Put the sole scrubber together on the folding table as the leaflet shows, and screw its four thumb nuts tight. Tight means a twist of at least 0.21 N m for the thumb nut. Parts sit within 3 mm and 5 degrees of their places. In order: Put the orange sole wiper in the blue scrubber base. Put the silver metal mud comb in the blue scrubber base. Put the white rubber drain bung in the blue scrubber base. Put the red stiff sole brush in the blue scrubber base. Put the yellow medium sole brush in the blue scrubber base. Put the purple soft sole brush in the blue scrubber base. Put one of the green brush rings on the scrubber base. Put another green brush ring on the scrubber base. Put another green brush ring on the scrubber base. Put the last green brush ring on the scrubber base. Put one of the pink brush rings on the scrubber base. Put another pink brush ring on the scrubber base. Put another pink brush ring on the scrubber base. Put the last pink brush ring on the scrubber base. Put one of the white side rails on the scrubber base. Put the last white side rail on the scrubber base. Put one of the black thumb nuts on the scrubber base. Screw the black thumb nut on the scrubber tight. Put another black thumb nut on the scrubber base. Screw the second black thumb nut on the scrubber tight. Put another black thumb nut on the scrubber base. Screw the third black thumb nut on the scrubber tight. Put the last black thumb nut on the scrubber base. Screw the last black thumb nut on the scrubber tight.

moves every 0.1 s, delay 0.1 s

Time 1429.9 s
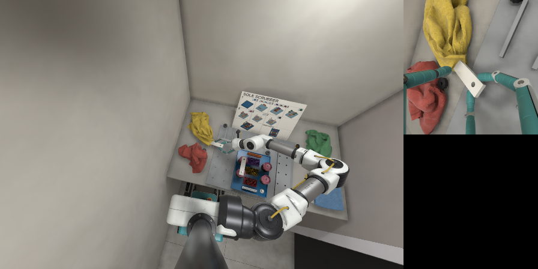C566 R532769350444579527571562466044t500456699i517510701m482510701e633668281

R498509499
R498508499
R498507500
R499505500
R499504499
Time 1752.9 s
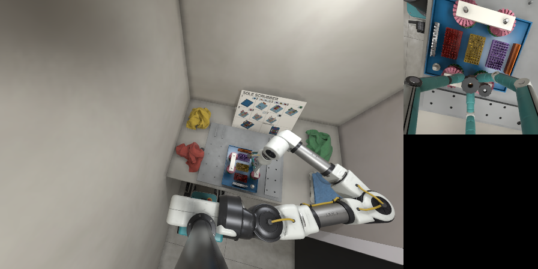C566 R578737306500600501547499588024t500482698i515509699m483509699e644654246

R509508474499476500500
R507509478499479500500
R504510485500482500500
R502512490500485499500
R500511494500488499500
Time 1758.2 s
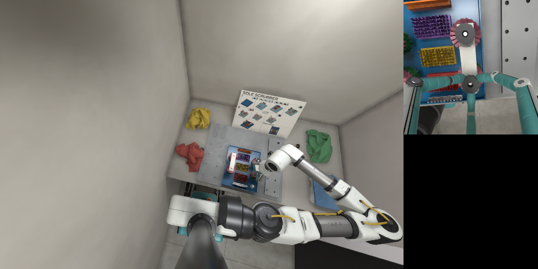C566 R585748295500600500557499418021t500483698i514508699m485509698e644655234

R498499498500572500500
R498499498500573499500
R498499498500573500500
R498499498500573500500
R498499499500573500500
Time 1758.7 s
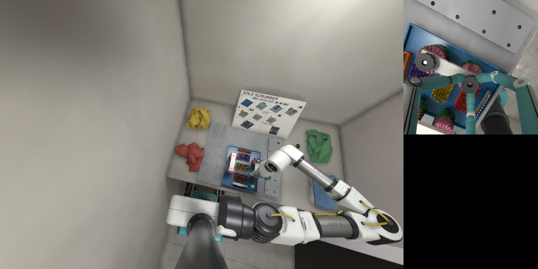C566 R585748294500600499452499412021t500482698i514508699m485509698e644655233

R497499499500573500500t499516495i476493491m525483488
R497499500500573500500
R497499500500572500500
R497499499500572500500
R497499500500572500500
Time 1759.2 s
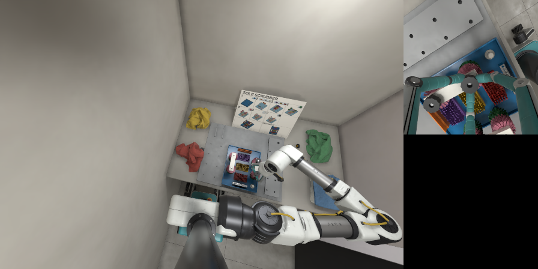C566 R583748293499600500401499484021t500482698i513508699m484508698e644656233

R497499500500569500500
R498499499500551500500
hold
hold
hold
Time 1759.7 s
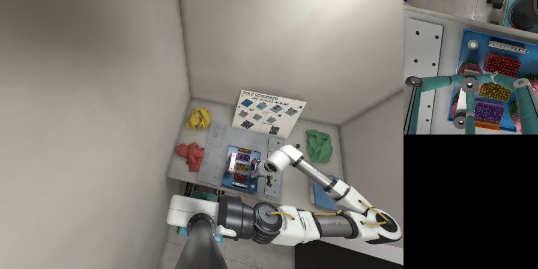C566 R582748293499600500416499554021t500483698i513508699m484508698e644656234

hold
Rt499515495i478491491m527485488
Rt499508498i489496496m514492495
Rt500500501i500500501m500500501
Rt500499500i501501500m499500500
Rt500498500i501501500m499500500
Rt500498499i502501499m499500499
Rt500497500i502501500m499501500
Rt500491500i510505500m493505500
Rt500492501m493505501
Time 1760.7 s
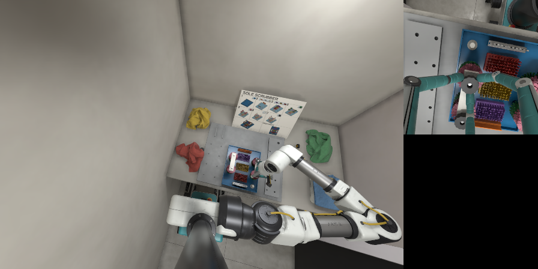C566 R582748293499600500416499555028t500479698i515510699m481510699e644656233

Rt500494501i508504501
R498499500
R499499500500488500500t500499500
R499499499500466500500i501500500
R500498499500446500500
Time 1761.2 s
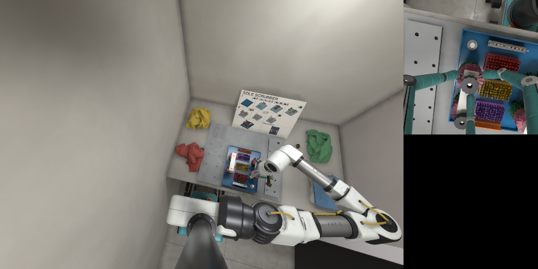C566 R582748293499600500415499553046t500471699i525515700m474514700e644656234

R500499498500433500500
R501499499500429500500
R501499499500427500500
R500498500500426500500
R500498500500426500500
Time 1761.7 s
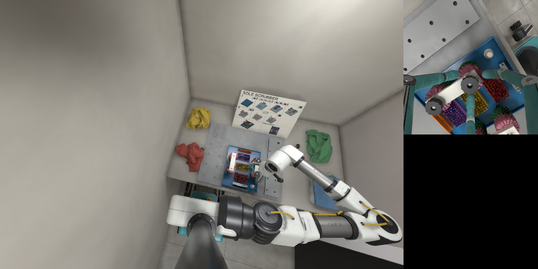C566 R584748293499600499408499461047t500470699i526515700m474515700e644656233

R499498500500426500500
R499499500500426500500
R499498500501426500500
R499499500501426500500
R499499500501427500500
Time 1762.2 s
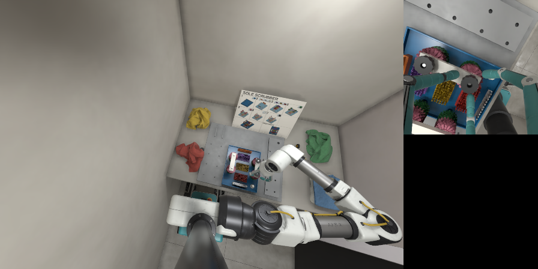C566 R585748294500600499476499403047t500470699i526515700m474515700e644656233

R499499500500427500500
R499499500500427500500
R498498500500426500500
R498498500500426500500
R498498500500426500500
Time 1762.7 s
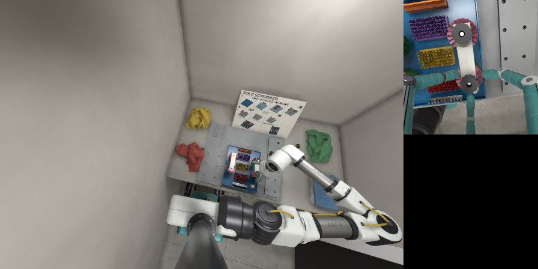C566 R585748295501600500570499429047t500470699i526515700m474515700e644656233

R498498499500426500500
R498498499500426500500
R498498499500426500500
R498499499500426500500
R498499500500427500500
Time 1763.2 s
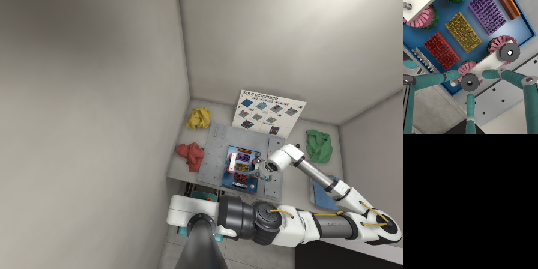C566 R584747296501600500597499524047t500470699i526515700m474515700e644656233

R498499500500427500500
R498499499500426500500
R498499499500426500500
R498499499500426500500
R499499499500426500500
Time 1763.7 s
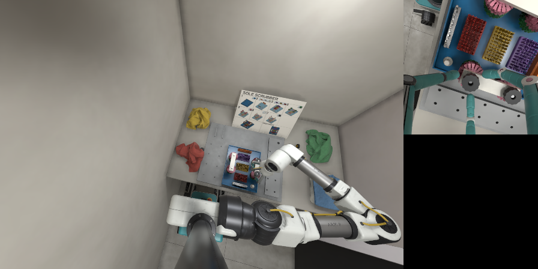C566 R582747295500600501520499598047t500470699i526515700m474515700e644657233

R499499499500439500500
R499499499500461500500
R498499500500481500500
hold
hold
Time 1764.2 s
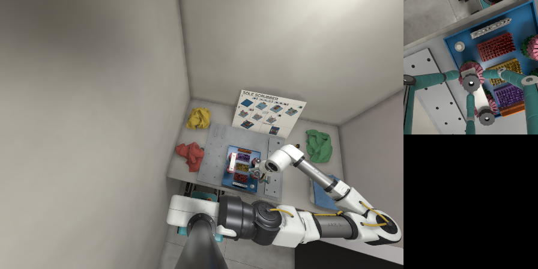C566 R583748294499600500457499590047t500470699i526515700m474515700e644657233

hold
Rt500502500i497498500m503499500
Rt500508500i492496500m508496500
Rt500511500i489494500m511494500
Rt500511500i489494500m511494500
Rt500502500i497498499m503498499
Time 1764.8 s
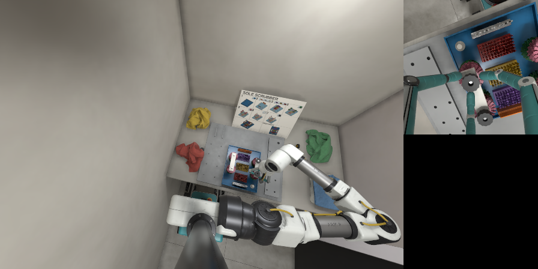C566 R582748294499600500456499590031t500478699i519511700m481511700e644657233

Rt500508497i488493495m511493495
R499499499t500516494i479488491m521488491
Rt500520493i474485489m525486489
hold
Ri475485489
R498498499500504500500t500518494
R498498499500523500500
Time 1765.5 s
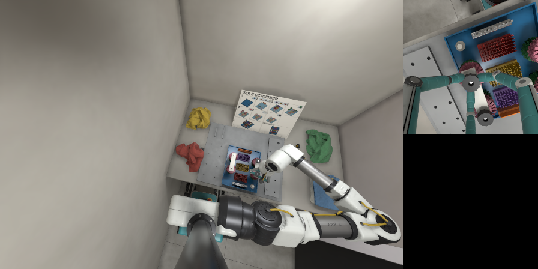C566 R582748294499600500456499590024t500482698i516510699m484509699e644657233

R499498499500545500500
R499498499500562499500
R499498499500570499500
R499498500500573499500
R499498500500574500500
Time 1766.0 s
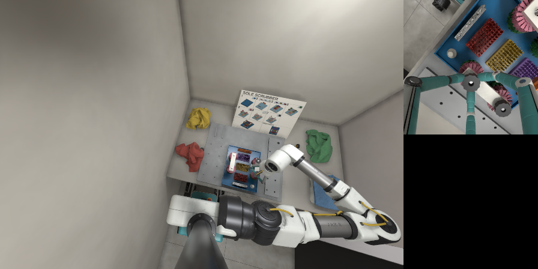C566 R582748295500600500522500598024t500481698i517509699m485509699e644657233

R499498500501574500500
R499498500501574500500
R499498499500574500500i474486489m523488491
R499498500500574500500
R499498500500574500500
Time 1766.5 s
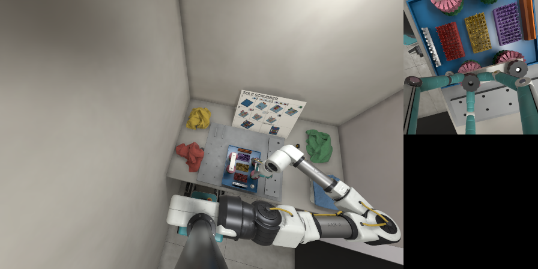C566 R583748296500600500595500531024t500481699i517509699m485509699e644657233

R499498500500574499500
R499498500500574499500
R499498499500574499500
R499498499500574500500m524489490
R499498499500574500500
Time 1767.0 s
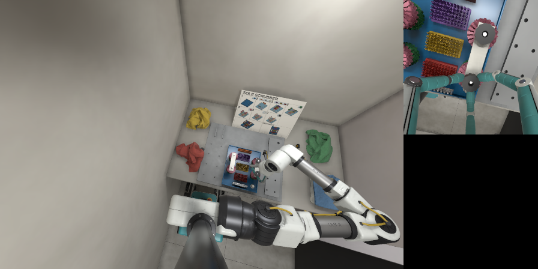C566 R584748295501600500582499443024t500481698i516510699m484509699e645657233

R500498499500574500500
R500498499500574499500
R500499499500574499500
R500499499500574499500
R500499499500574500500
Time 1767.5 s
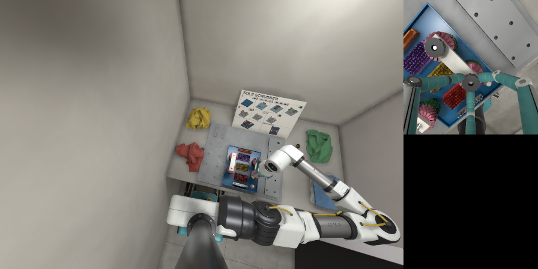C566 R585748294500600499494499400024t500481698i516510699m484509699e645657233

R500498499500574500500
R500498498500574500500
R499498498500574500500
R499498498500574500500
R499498498500574500500
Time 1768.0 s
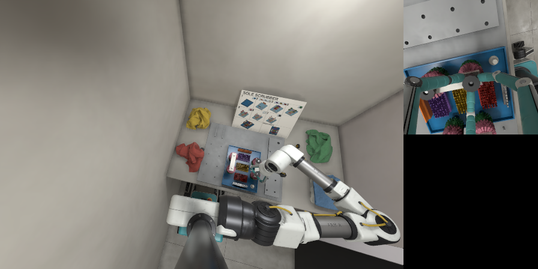C566 R584748293499600500407499463024t500482698i516510699m484509699e645657232

R499498498499574500500
R499498498499570500500
R498498498499551500500
R498498498500529500500
hold
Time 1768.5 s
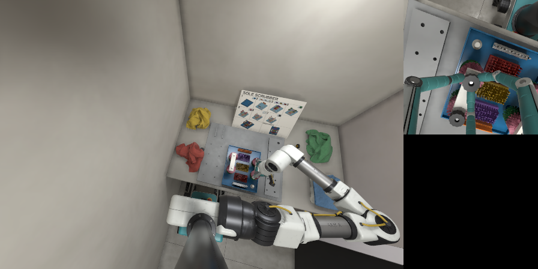C566 R583748293499600500414499551024t500482698i516510699m484509699e644658232

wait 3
Rt500509497i487492495m513494496
Rt500501500i500500501m500500501
Rt500499500i501500500m499500500
Rt500498500i501501500m499501500
R498499499i502501499m499501499
Rt500498500m499501500
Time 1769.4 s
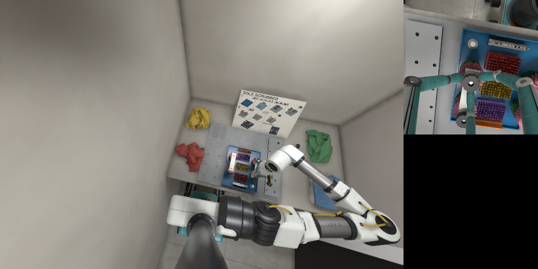C566 R583748293499600500417499556030t500479699i518511699m481511700e644657232

Rt500492500i507504500m493504499
Rt500491501m493504500
Rt500494501
Ri502501500
R498499500500488499500i501500500
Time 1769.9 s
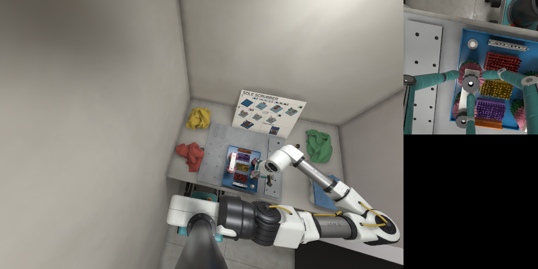C566 R583748293499600500417499556046t500470700i525515699m474515699e644658232

R498499500500466499500
R497499500500446500500
R497499499500433500500
R497499499500429500500
R498499499500427500500
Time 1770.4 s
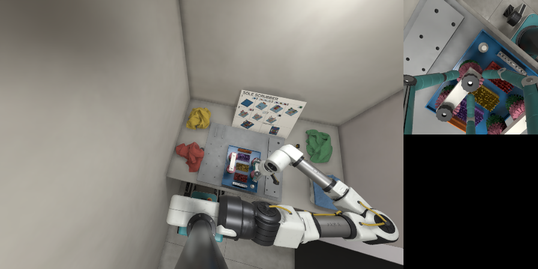C566 R583748293499600500400499502046t500471700i525515699m474515699e644658233

R498499499500427500500
R498499499500426500500
R498499498500426500500
R499499498500426500500
R499499499500427500500
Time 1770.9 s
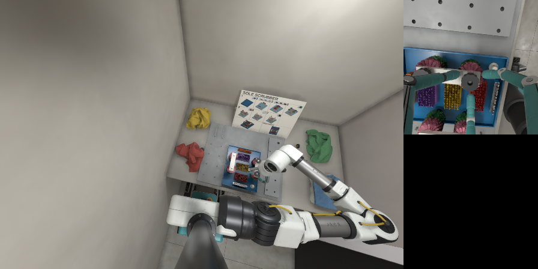C566 R584748294500600499456499410046t500471700i525515699m474515699e644658233

R499499499500427500500
R499499499500427500500
R499499499501426500500
R499498500501426500500
R499498500500426500500
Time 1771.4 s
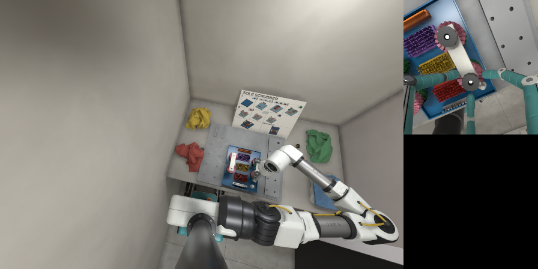C566 R584748295501600500553499415046t500471700i525515699m474515699e644658233

R499498500500426500500
R499499499500427500500
R499499499500427500500
R499499499500427500500
R499499500500426500500
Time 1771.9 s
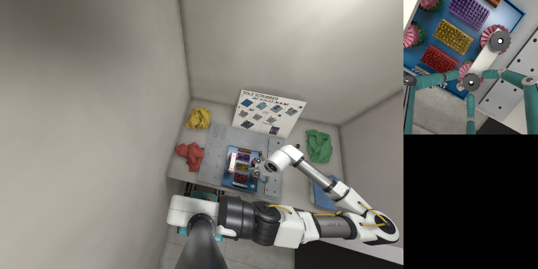C566 R583748296501600500600499502046t500471700i525515699m474515699e644658233

R498499500500426500500
R498499500500426500500
R498499499500426500500
R498499499500427500500
R498499499500427500500
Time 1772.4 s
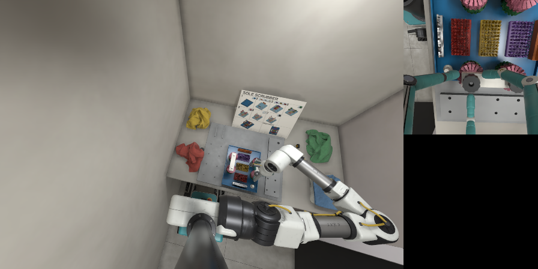C566 R582748295500600501550499586046t500471700i525515699m474515699e644658233

R498499499500427500500
R498498500500426500500
R499498500500438500500
R499499500500460500500
hold
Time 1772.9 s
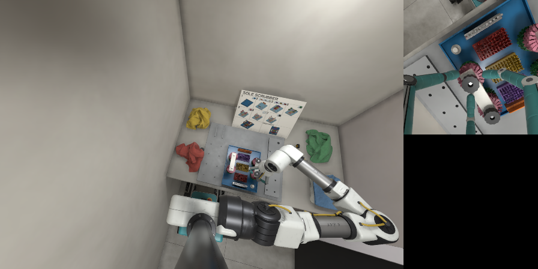C566 R582748294499600501467499594046t500471700i525515699m474515699e644658233

R498499499
hold
hold
Rt500503500i498499500m502499500
Rt500509500i493496500m507496500
Rt500512500i490494500m510494500
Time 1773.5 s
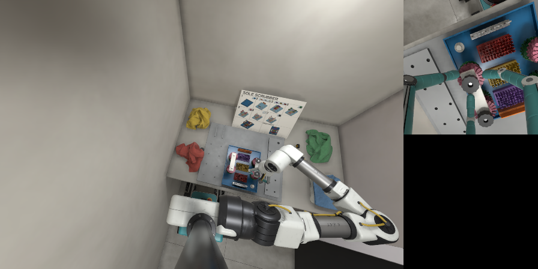C566 R582748294499600500458499591044t500472700i525514699m475514699e644658233

Rt500512500i490494500m510494500
Rt500505500i496497500m504498500
hold
Rt500510496i489494495m512493495
Rt500518493i479488491m522487491
Rt500522491i474485488m527483488
Ri475485489
R499498500500504500500
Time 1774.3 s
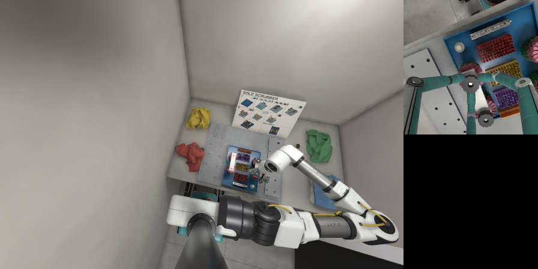C566 R582748294499600500458499591025t500483699i515510699m483511699e644658233

R499498500500523500500t500514496i484489494m518487493
R499498500500545500500
R499498499500562499500m517487493
R499498499500570499500t500515495i482490493
R499498499500573500500
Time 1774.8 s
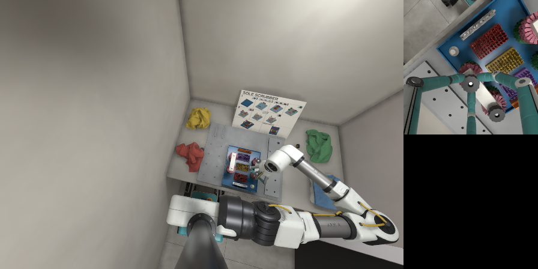C566 R582748294500600501504499600025t500482699i516509699m483512699e644659233

R499498499500574500500t500516495i480489493m517485493
R499499499500574500500t500518494i478487491m520484491
R499499499500574500500t500520493i475486490m522482490
R499499498500574500500t500521492i474485488m523481489
R499499498500574500500
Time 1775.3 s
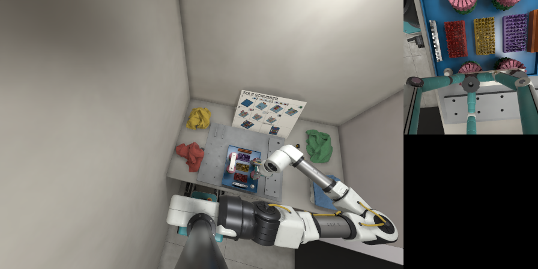C566 R583748296500600501588499548025t500482699i516509699m484511699e644659232

R499499498500574500500i474486489
R499499497500574500500
R499499497500574500500
R498499497500574500500
R498499497499574500500
